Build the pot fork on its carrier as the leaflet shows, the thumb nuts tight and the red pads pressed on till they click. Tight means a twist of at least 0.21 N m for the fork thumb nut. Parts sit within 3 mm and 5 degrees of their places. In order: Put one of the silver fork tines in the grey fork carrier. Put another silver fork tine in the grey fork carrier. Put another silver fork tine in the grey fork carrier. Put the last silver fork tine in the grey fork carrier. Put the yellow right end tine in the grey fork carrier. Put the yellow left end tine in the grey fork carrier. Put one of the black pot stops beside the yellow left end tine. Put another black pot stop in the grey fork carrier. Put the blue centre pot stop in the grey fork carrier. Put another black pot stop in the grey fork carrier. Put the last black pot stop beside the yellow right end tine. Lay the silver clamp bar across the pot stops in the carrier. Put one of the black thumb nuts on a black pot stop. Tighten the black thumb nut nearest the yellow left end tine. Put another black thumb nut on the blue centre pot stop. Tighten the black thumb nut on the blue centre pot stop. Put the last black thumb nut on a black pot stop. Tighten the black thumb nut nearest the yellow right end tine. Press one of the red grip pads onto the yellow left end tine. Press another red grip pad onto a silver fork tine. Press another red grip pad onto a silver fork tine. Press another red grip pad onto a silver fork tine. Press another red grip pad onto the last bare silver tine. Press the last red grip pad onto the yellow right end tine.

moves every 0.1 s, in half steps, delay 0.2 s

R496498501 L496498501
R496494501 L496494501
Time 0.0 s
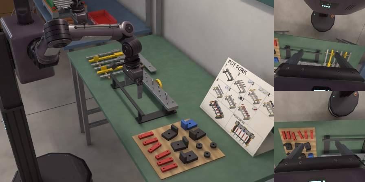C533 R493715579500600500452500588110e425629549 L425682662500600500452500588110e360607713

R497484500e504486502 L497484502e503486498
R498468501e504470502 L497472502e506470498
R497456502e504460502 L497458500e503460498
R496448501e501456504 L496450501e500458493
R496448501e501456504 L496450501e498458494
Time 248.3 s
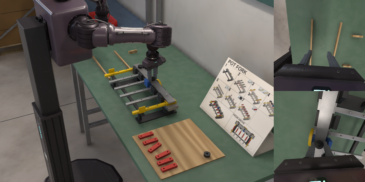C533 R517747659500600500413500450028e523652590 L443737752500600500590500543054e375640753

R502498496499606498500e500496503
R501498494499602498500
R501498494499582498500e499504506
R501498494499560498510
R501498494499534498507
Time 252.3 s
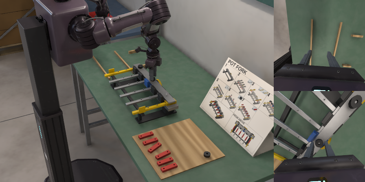C533 R517745658501600500524500597035e519628600 L444737752500600500590500543054e375641753

hold
hold
hold
R500506497
R499512498
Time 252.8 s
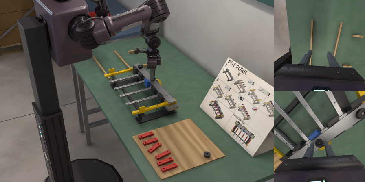C533 R517745658500600499513501599035e519627601 L444737752500600500590500543054e375641753

R499512498
R500508497
R499504496
hold
R498500497
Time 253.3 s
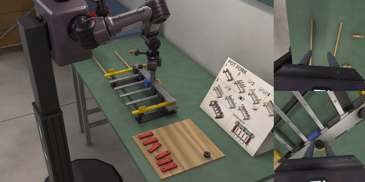C533 R518747658500600499514501599035e519629601 L444737752500600500590500543054e375641753

R499500498500500500465
hold
hold
R498498497
hold
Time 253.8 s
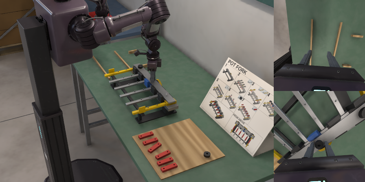C533 R517748658500600499514501599029e519629602 L443737752500600500590500543054e375641753

hold
R499498498503504500500
R499498498503522500500
R499498498502546499500
R499498498502574499500
R499498498502596499500
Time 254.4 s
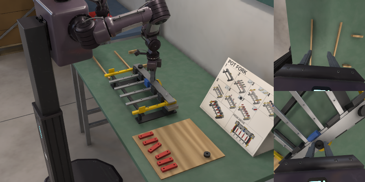C533 R517748658500600499531501595029e520631600 L443737752500600500590500543054e375641753

R499498498502604499500
R500498500502604499500
R500498500502604499500e504524492
R500498500502606499500
R501498502503606498500
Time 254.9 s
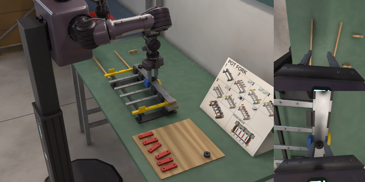C533 R517748658500600499596501529029e522638596 L443737752500600500590500543054e375641753

R501498502502604496500
R503498500500604497500
R503498500500606497500
R503498500500606497500
R504498499500604497500e500518497
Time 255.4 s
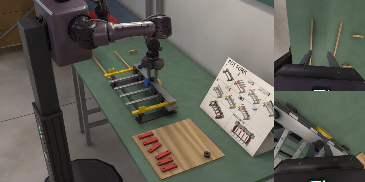C533 R517748658499600499582500443029e523646592 L443737752500600500590500543054e375641753

R504498499500604497500
R504498499500606497500
R506498498500606497500
R506498498500604497500e499512498
R505498496500604497500e500496503
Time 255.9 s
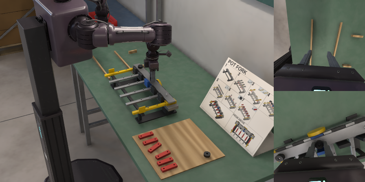C533 R517748658499600500486500401029e523652590 L443737752500600500590500543054e375641753

R505498496498606497500
R505496496499606498500e500494507
R504496495499604498500
R504496495499604498500e500498503
R504496495499606498500e500494503
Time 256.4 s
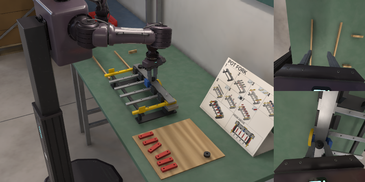C533 R517748659500600500413500450029e523653590 L443737752500600500590500543054e375641753

R503496493499606498500e500500503
R501496494499602498500e500496507
R501496494499582498500
R501496494499560498510
R501496494499534498507
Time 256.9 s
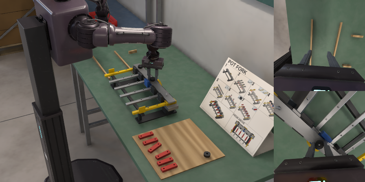C533 R517748659500600500413500549029e523652590 L444737752500600500590500543054e375641753

hold
hold
hold
hold
R499498498500496500500
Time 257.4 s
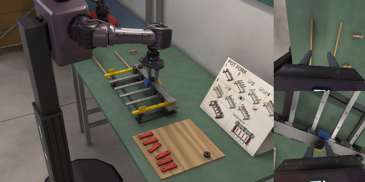C533 R518747658500600500421500562036e523653589 L443737752500600500590500543054e375641753

R499490498500486500500e501486504
R498482497500472500500e501468509
R498486497500450500500e500460510
R498494497500428500500e501470512
R500498497500410500500 Le508494501
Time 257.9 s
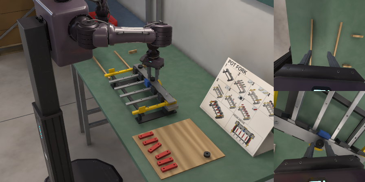C533 R517745658500600499409500542036e523647591 L444737752500600500590500543054e375641753

R500498497500398500500
R499500496500394500500
R498500497500392500500
R499498498500392500500
R499498498498392501500
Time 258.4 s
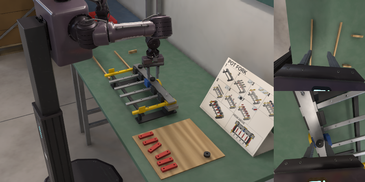C533 R517745658500600500409500459036e523641593 L444737752500600500590500543054e375640753

R500498497498392501500
R500498497500392500500
R498498497501392502500e493472517
R499500496501392502500
R500498497500392500500
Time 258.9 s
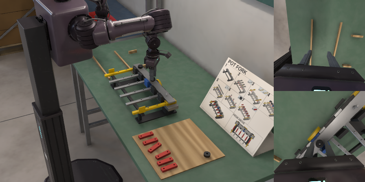C533 R517745658500600499499499400036e522635596 L443737752500600500590500543054e375640753

R498498497500392500500e495486514
R498498497500392500500e500500503
R500500497500392500500
R500500497501392502500e500500503
R499498498501392502500e502506499
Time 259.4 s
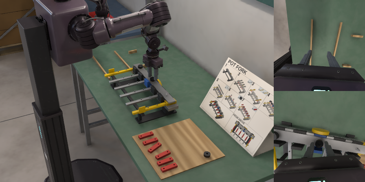C533 R517745658501600499580499440036e520631598 L443737752500600500590500543054e375641753

R499500496500392500500e500502503
R498498497500392500500e499504506
R499498498500392500500e499502506
R500500497500392500500e501506502
R500498497500392500500e501506502
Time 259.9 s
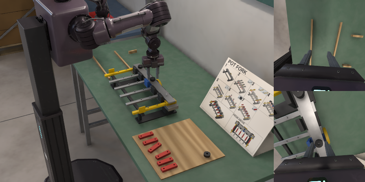C533 R517745658500600500592500538036e520631598 L443737752500600500590500543054e375641753

R499498496500396500500e499500506
R498498497500410500500
R498500497498432501500
R499500498500462500500
hold
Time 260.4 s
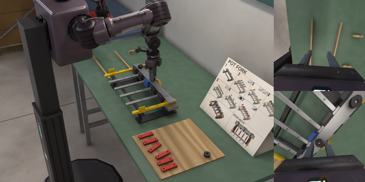C533 R517745658500600500524500597036e520629599 L444737752500600500590500543054e375640753

R499498496
hold
hold
hold
R499506498
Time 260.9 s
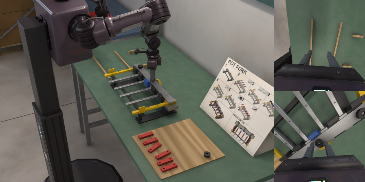C533 R517745658501600500513500599036e520629599 L444737752500600500590500543054e375640753

R499512498
R499512496
R499508496
hold
R499500498
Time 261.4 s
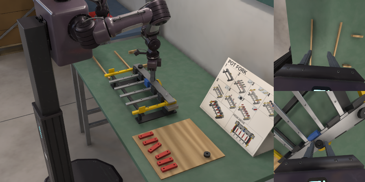C533 R517747658500600500513500599036e520630600 L443737752500600500590500543054e375640753

R499500498500500500464
hold
hold
hold
hold
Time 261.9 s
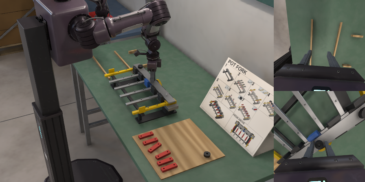C533 R517748658500600500514500599028e520631600 L443737752500600500590500543054e375640753

hold
R499498498500504500500
R499498498500522500500
R499498498500548500500
R499498498502574499500
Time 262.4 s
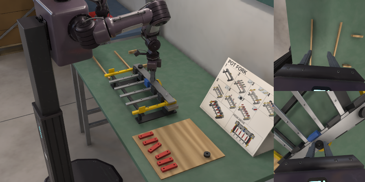C533 R517748658500600499526501597027e520631600 L444737752500600500590500543054e375640753

R499498498502594499500
R499498498502602499500
R500498500502604499500
R500498500502604499500
R500498500502604499500
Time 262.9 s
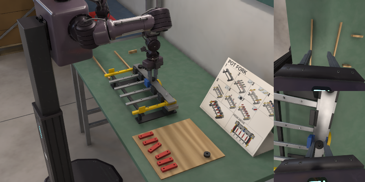C533 R517748658500600499592500539027e522639596 L443737752500600500590500543054e375640753

R500498500502604499500
R502498499500604497500e503520493
R503498500500604497500
R503498500500604497500
R503498500500604497500
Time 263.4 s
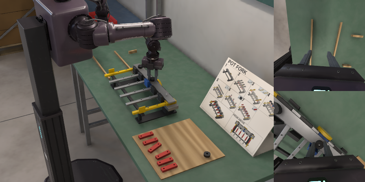C533 R517748658499600499583500444027e523646592 L443737752500600500590500543054e375640753

R504498499500604497500
R504498499500604497500
R504498499499604496500e499516498
R504498499499604496500e499508506
R505498496498604497500e499500506
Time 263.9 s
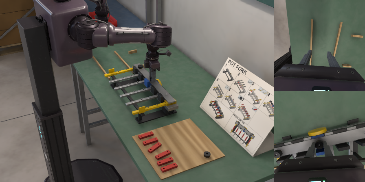C533 R517748658499600500498500400027e523652590 L443737752500600500590500543054e375640753

R505498496499604498500e499502506
R505498496499604498500e500492510
R505498496499604498500
R504498495499604498500e500496510
R504496495499604498500e500494510
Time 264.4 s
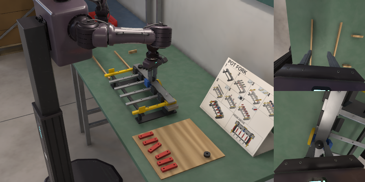C533 R517748659500600500420500439027e523653589 L443737752500600500590500543054e375640753

R504496495499602498500
R502496496499592498500e499498506
R501496494499582498500e500492510
R501496494499570498500
R502496496500560500500
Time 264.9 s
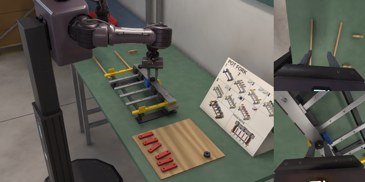C533 R517748658500600500405500530027e523652590 L443737752500600500590500543054e375640753

R500496497500550500500e500494510
R502498496500538500500e501482514
R500498497500522500500
hold
hold
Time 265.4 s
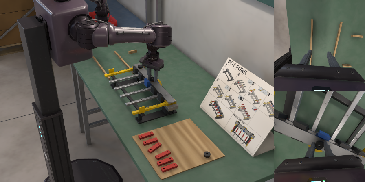C533 R517748658500600499419500559029e523651590 L443737752500600500590500543054e375640753

R502498496
R502498496502504499500
R502498496502516499500
R502498496499530498500
R502498496499536498500
R500498497500532500500
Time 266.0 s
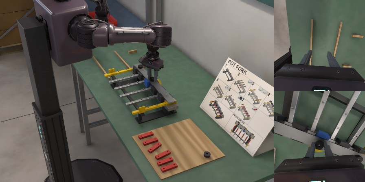C533 R517748658500600500424500565029e523652590 L443737752500600500590500543054e375640753

R500498497500520500500
hold
hold
R499498496502516499500
R499498496502530499500
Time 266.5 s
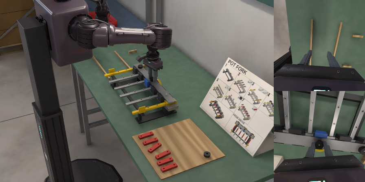C533 R517748658500600499438500578028e523653590 L443737752500600500590500543054e375640753

R500498497500534500500
R500498497500530500500e499502506
R499498496499518498500
R499498496499510498500
hold
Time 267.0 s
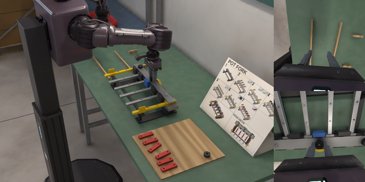C533 R517748658500600500458500591027e523654589 L444737752500600500590500543054e375640753

hold
R500498497500504500500
R500498497500504500510
R500498497500504500508
hold
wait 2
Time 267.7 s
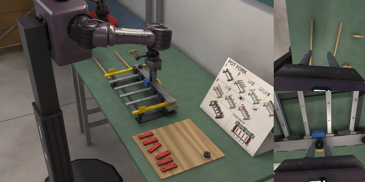C533 R517748658500600500460500591032e523654589 L443737752500600500590500543054e375640753

R498500497
hold
hold
hold
R498490497
R499480496500498500514
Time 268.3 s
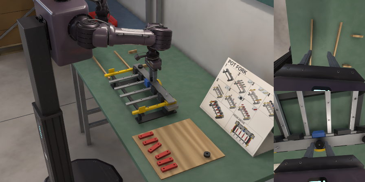C533 R517748658500600500461501592035e523654589 L443737752500600500590500543054e375640753

R503472488502494499500
R510472476503490500500e504470482
R519482452501478502500e504462465
R530494429500466500500e502472444
R537498411500458500500e498482425
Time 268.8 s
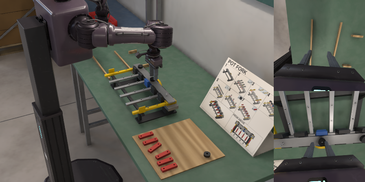C533 R520742653500600500452500588049e524648583 L443737752500600500590500543054e375640753

R542500401500454500500e491486413
R542500398500452500500e484488413
R541500399500450500500e479492419
R542498401500450500500e475488424
R542498401500450500500
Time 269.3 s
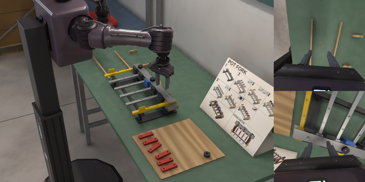C533 R533742624500600501416500555049e520644559 L444737752500600500590500543054e375641753

R541500399499450498500
R542500398499450498500
R543498400498450501500
R542500401498450501500
R542500401499450498500
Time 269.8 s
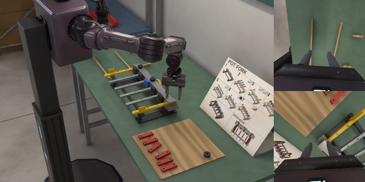C533 R543742600500600501401499515049e510643540 L444737752500600500590500543054e375640753

R542500401499450498500
R542498401500450500500
R542498401500450500500
R542498401499450498500
R542498401499450498500
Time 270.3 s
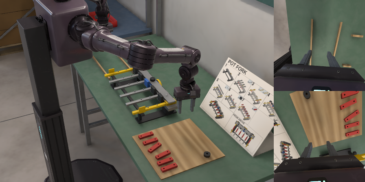C533 R556742572499600500405500468049e502645530 L444737752500600500590500543054e375640753

R543500402499450498500
R541506404500450500500
R540522405500452500500
R538540409499454498500
R530560429499462498500
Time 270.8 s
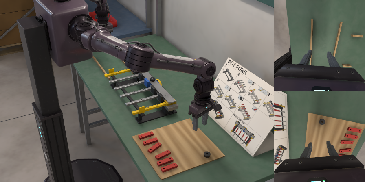C533 R569746542499600500433500425049e502646530 L444737752500600500590500543054e375640753

R521568450499472498500
R510560473499484498500e523538532
R502546489
R496526498
R497508502
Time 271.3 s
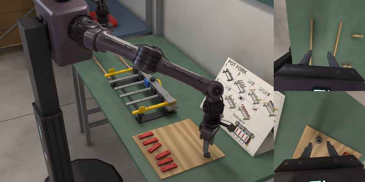C533 R574761532499600500448500415049e509653538 L444737752500600500590500543054e375640753

hold
hold
hold
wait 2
R495498504
hold
